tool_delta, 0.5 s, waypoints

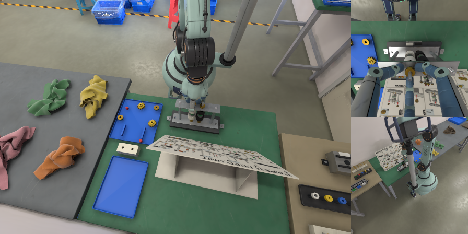R 56 554 363, 0 100 0, 76 0 -65, 26, tips 0 -21 146, 19 10 146, -17 10 146. Base. Camera 1484, -2 88 48, 100 3 0

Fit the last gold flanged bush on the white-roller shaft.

R500500496500499500498t500503501i498499501m502498501 B500500500
